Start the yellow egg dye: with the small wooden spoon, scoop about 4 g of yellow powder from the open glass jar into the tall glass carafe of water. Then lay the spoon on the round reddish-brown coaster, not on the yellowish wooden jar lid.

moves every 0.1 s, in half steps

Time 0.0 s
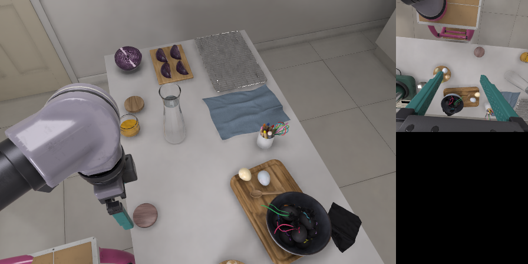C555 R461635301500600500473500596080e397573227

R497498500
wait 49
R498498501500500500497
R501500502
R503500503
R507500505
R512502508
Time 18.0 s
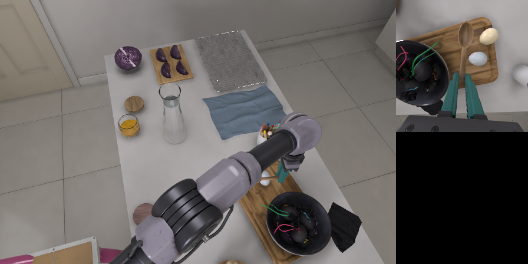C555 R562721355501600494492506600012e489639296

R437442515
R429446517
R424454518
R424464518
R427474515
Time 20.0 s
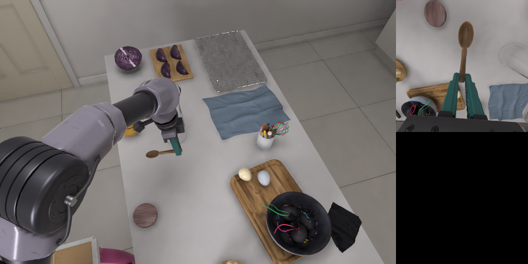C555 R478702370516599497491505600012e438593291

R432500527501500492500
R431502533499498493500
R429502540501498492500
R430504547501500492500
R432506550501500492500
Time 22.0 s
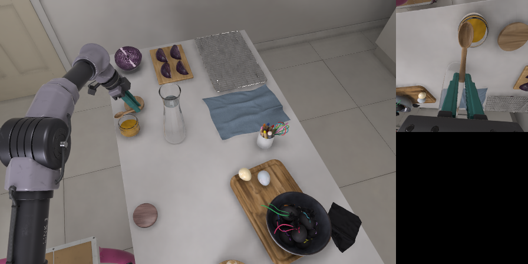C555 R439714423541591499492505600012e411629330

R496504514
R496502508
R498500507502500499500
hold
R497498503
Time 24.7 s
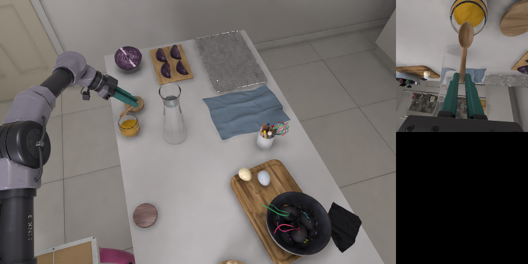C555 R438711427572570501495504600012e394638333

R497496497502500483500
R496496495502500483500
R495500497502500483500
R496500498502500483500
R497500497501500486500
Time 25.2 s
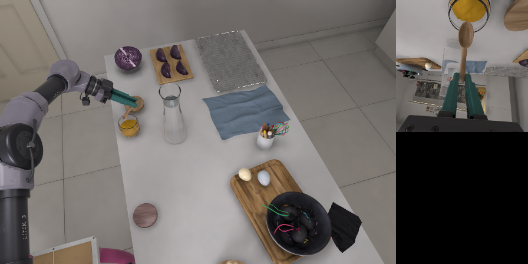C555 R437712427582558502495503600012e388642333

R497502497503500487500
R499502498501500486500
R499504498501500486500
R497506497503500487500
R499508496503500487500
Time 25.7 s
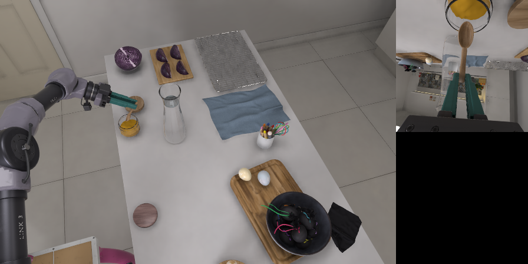C555 R437714427588547503496502600012e383647334

R499508496501500489500
R497510497501500489500
R499508498501500489500
R500510497501500492500
R499512496501500494500e501514504
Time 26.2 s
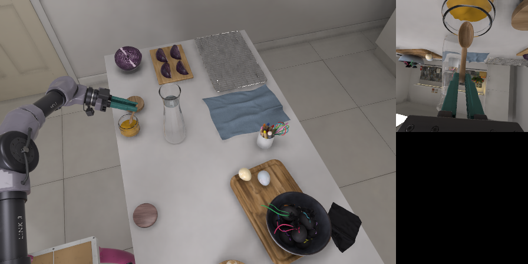C555 R437717427592539503496502600012e380653335

R499512496
R500514497500500497500
R500516497
R499518498
R499516498
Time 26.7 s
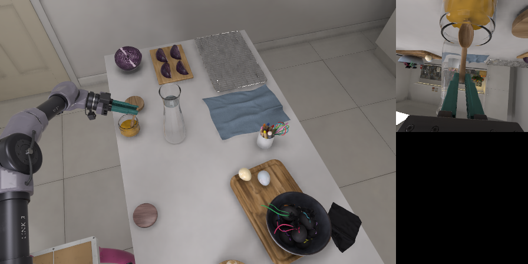C555 R437722427593537503496502600012e380657336

R497514497
R497512497
R496510498500500503500
R499508498499500508500
R500508497499500514500
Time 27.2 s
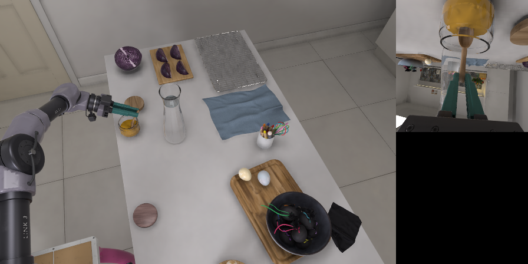C555 R437726427591541503496502600012e380658337

R500510497498500520500
R500512497499500524500
R502512499499500524500
R502512499498500523500
R502510499498500523500
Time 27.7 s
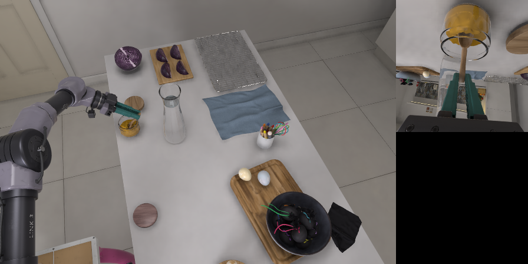C555 R437730427581559502495503600012e388652337

R497508497498500520500
R497508497498500517500
R497504497500500516500
R500502497500500513500
R499502498499500508500
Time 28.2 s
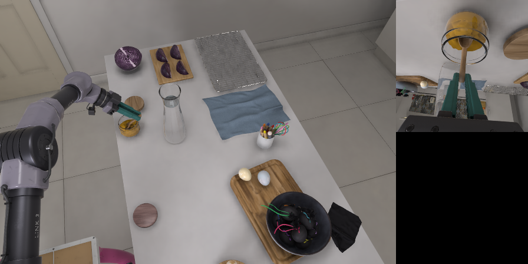C555 R437732427571570501495504600012e394648337

hold
R497498497500500503500
hold
R500496497
hold
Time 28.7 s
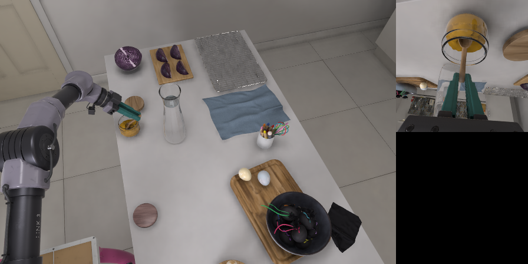C555 R437732427570571501495504600012e395648337

hold
hold
hold
hold
hold
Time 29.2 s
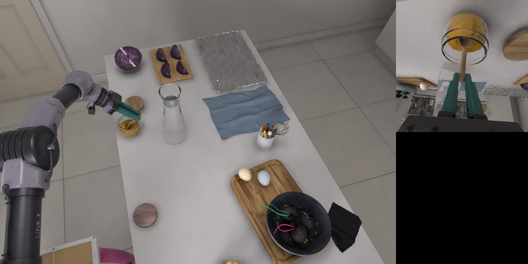C555 R437732427570571501495504600012e395648337

hold
hold
hold
hold
hold
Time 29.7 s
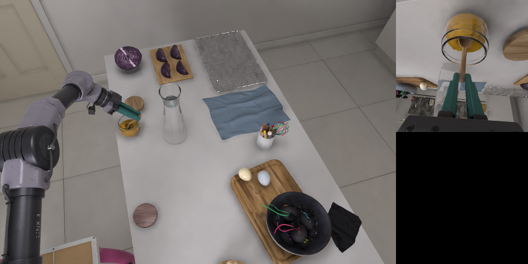C555 R437732427570571501495504600012e395648337

hold
hold
hold
hold
hold
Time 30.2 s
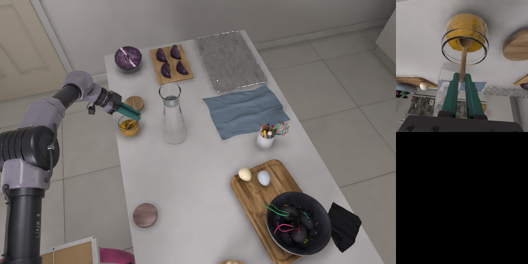C555 R437732427570571501495504600012e395648337

hold
hold
hold
hold
hold
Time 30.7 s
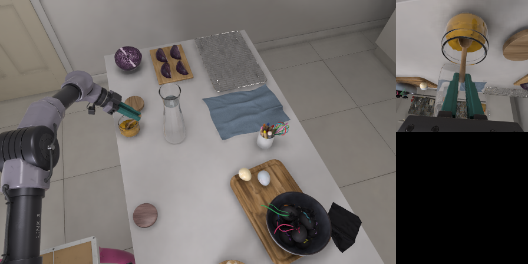C555 R437732427570571501495504600012e395648337

hold
hold
hold
hold
hold
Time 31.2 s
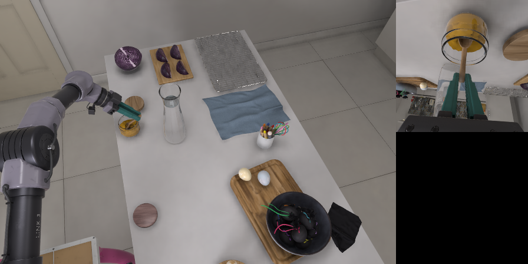C555 R437732427570571501495504600012e395648337

hold
hold
hold
hold
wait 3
R500498497
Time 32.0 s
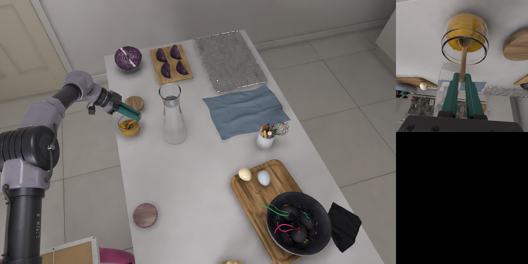C555 R437732427570571501495504600012e395648337

R500498497500500503500
hold
R500496497499500506500
R502496499499500508500
R503494497499500511500
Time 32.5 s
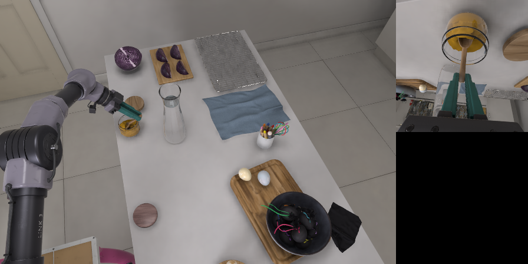C555 R437732427566575500494505600012e397647337

R503496497500500513500
R506496498500500513500
R506498498499500514500
R506498498498500517500
R506498498498500517500
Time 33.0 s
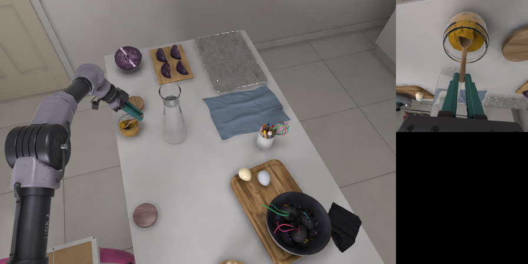C555 R439732427555583499494505600012e404644336

R506496498500500516500
R505498496500500516500
R506498498499500514500
R504500499497500515500
R504500499498500517500
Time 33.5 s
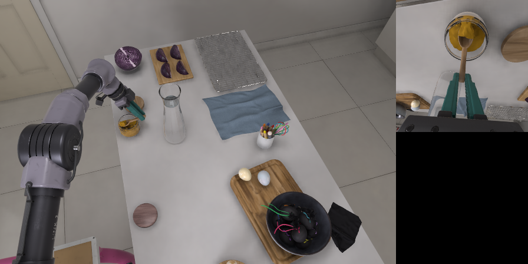C555 R441733427543590498493506600012e411643336

R503500497500500516500
R503498497499500514500
R502500499500500516500
R506502501500500516500
R504502499498500517500
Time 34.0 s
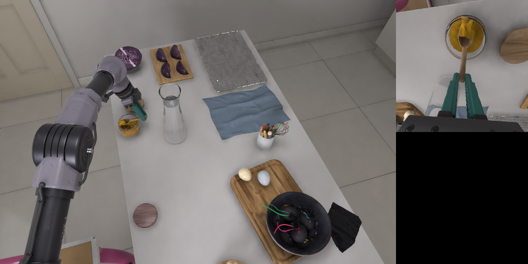C555 R442734427529596497492506600012e419644336

R503502497498500517500
R502500499498500517500
R502502499499500514500
R502502499499500514500
R502498496499500514500
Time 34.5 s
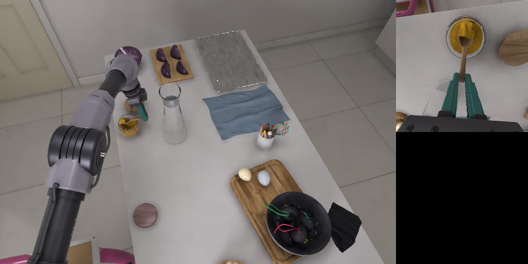C555 R443735428515599495491506599012e425647336

R502498496499500514500
R500498497500500513500
R502498496500500513500
R500496497499500511500
R502494496499500508500
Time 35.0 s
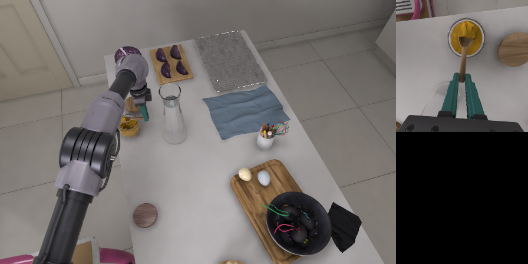C555 R443735427503600494490506599012e431649336

R500494497499500508500
R502494499
R502496499500500503500
R499494498500500503500
hold
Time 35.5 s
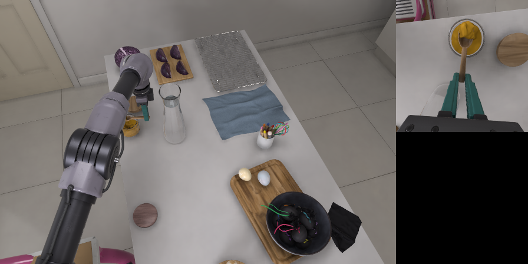C555 R443734427499600493490506599012e433651336

hold
hold
hold
hold
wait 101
R499496496
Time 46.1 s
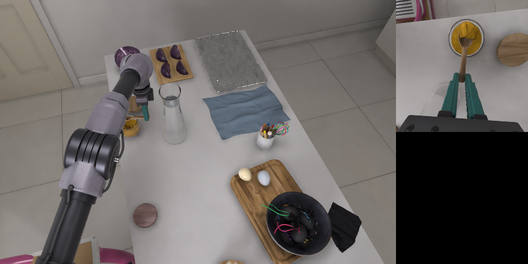C555 R443734427499600493490507599012e433651336

R499494496
R499492496501502502500
R497490497501504502500
R497486497
R498482494498504501500
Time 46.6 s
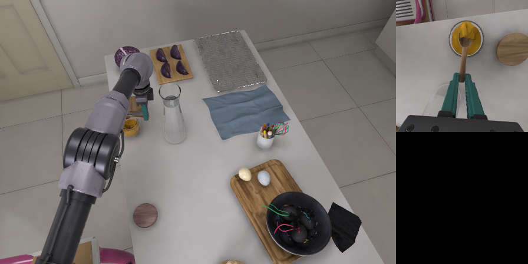C555 R443733427498600494492506600012e433649336

R497480490500506503500
R497478490500508503500
R494472489500510503500
R494470489500510503500
R496466485500510503500
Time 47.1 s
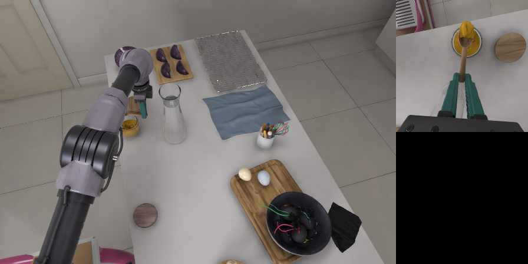C555 R442727425495600494500506600012e434644334

R497466484500510503500
R496462485500512503500
R497462487500512503500
R499464486501512502500
R500464484500512500500
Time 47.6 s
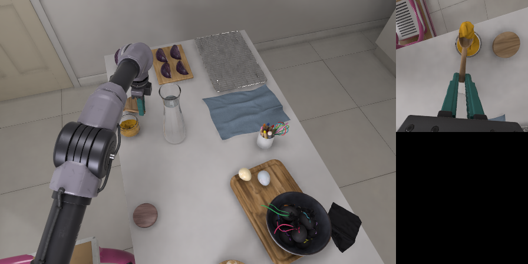C555 R442718422492600494511506599012e435635330

R500460484500514500500
R501460486500514500500e507472484
R504460486500512500500
R506460488500512500500
R506460488500512500500
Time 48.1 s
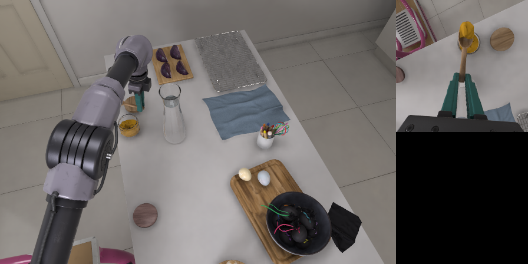C555 R443708418492600495523506597012e436628326

R507458487500512500500
R507458487500512500500
R510460487500514500500
R511462486500514500500
R514464486500512500500
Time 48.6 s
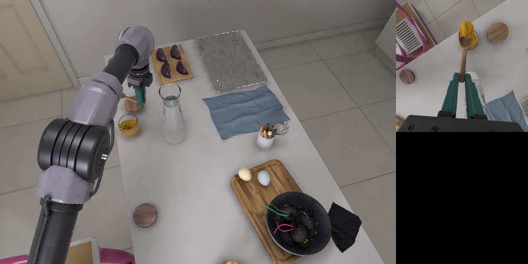C555 R446697415491600496535506594012e436622322

R515464487500512500500
R515466487500512500500
R513468487500512500500
R514470489500510500500
R515474490500510500500
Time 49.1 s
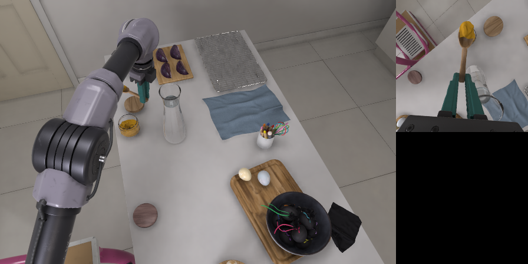C555 R450689412491600498545506589012e437618319

R518476488500512500500
R521478488500512500500
R525478490500510500500
R527478488500510500500
R528480487500510500500
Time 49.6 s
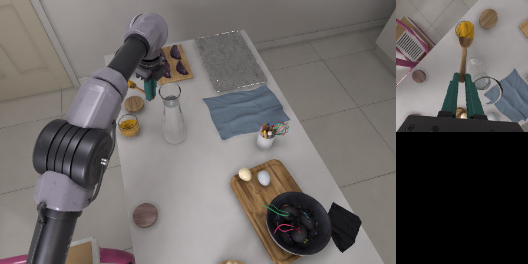C555 R457683410490600498554507584012e439616316

R531484488500510500500
R532488489500510500500
R534488491500510500500
R532492489500508500500
R532496489500506500500
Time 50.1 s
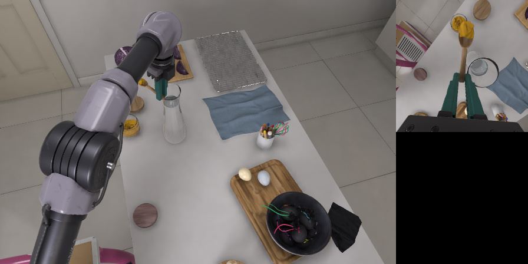C555 R466681407490600499561507579012e443616315

R532498489502506499500
R532498492502506499500
R532498492500506500500
R532500492500506500500
R529500492500506500500
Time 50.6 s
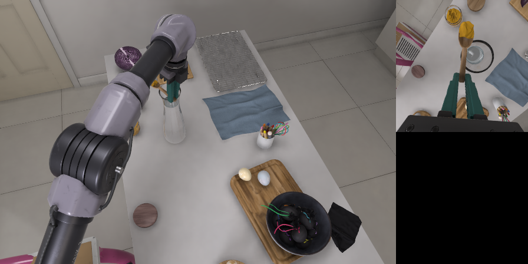C555 R476681405490600500566506575012e447617314

R526500491500506500500
R525502493
R523502494500502500500
R519502495
R516502495500502500500
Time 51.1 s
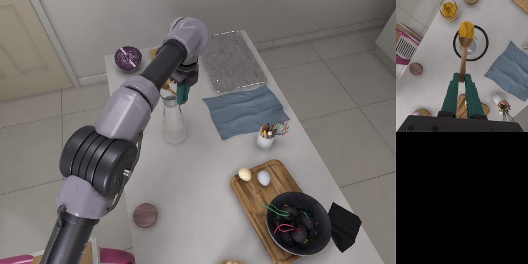C555 R483682404490600500568507573012e450620315

R512500496
R509500498502502499500
R504500499
R503500497
R502498496
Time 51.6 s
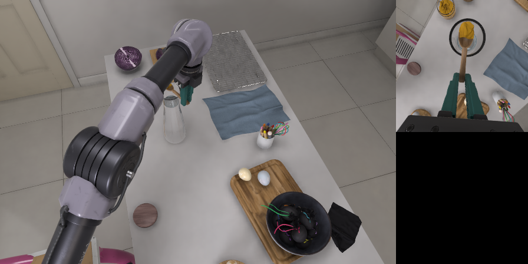C555 R486683404491600501569506572012e451620315

hold
R499496498
R499498498
hold
hold
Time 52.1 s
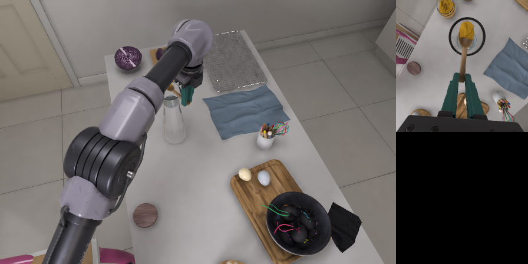C555 R486683404491600501569506572012e451620315

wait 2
R499496498502500496500
R499496498502500493500
R500496500505500491500
R503496500508502488500
R503496500510502484500
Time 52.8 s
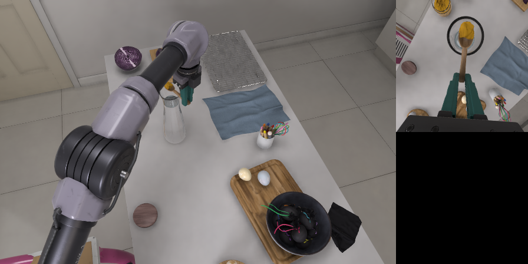C555 R487683404497600504570499571012e449615312

R503496500513500481500
R503496500515500480500
R504496499515500477500e478456466
R504496499515500477500
R504494499515500477500
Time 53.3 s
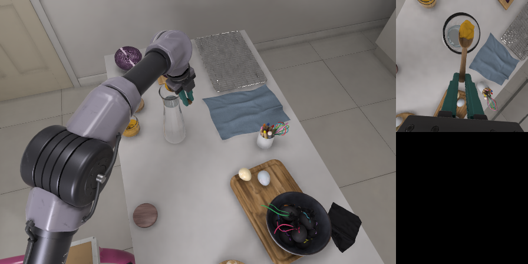C555 R488683404516597517568476570012e443604304

R502494499515500477500
R502496499515500477500
R503496500515500477500
R502496499516500479500
R499496498516498479500
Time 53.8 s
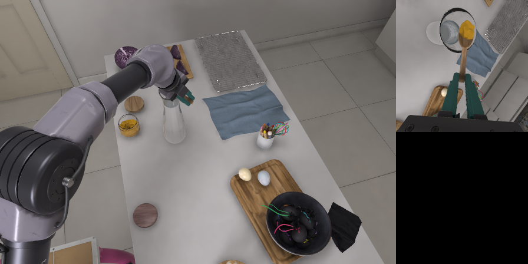C555 R489682405536588531560453564012e434596298

R500496497516498479500
R500496500516500479500
R500494500516500479500
R499494498515498480500
R499494498516498479500
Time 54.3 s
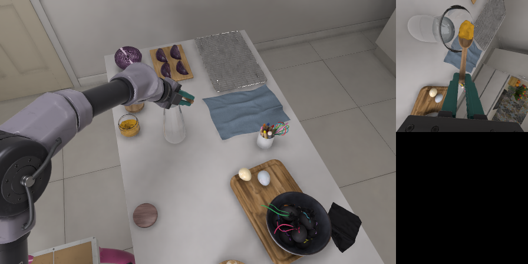C555 R490682405551574544548433557012e423592296

R499496498516498479500
R497498500515498477500
R502498499516498479500e376538544
R500498500515498480500
R499494498516498479500
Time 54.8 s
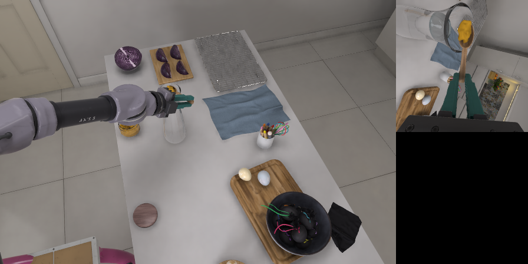C555 R490682405562556555533418547012e395599305

R502490499518498478500
R500486500519498476500
R503490500521498478500e408616549
R500490500519498479500e432606537
R503494497518498480500e447602533
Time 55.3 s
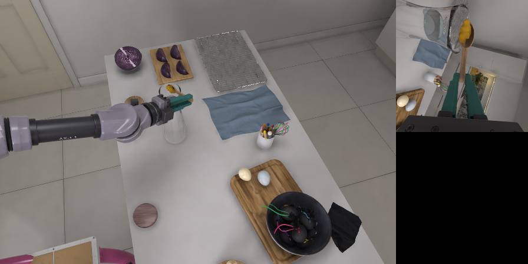C555 R489680405569533565515407532012e365629319

R503496497518496480500e457600530
R503496497519496479500e467596527
R500496497519498479500e474592521
R499498496520498481500e480588519
R499498496520496481500e485586517
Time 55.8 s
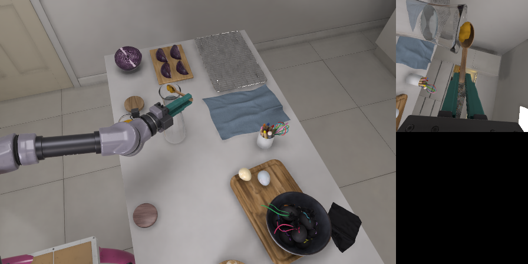C555 R489679405570509571496401516012e356653325

R499496496519496482500e491582515
R499496496519496482500e496578514
R499496496520496481500e499572511
R499498496519498482500e503564510
R497498497517498483500e506554508
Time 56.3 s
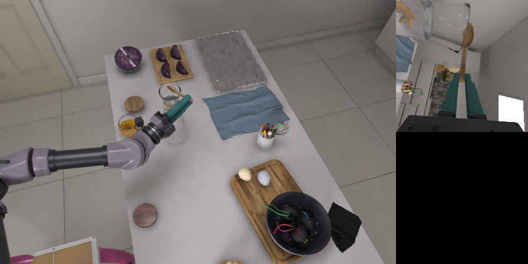C555 R489679405567484572479402498012e355673328

R497496497516496485500e508552506
R499496496514498489500e507554505
R499498496509498492500e504546502
R499498498506498495500
R499496498505500496500
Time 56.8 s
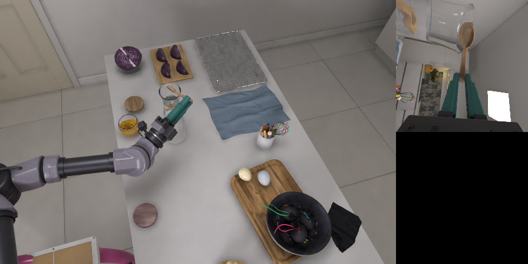C555 R489679405563470572470405487012e357684329

R499496498503500497500
hold
hold
hold
hold
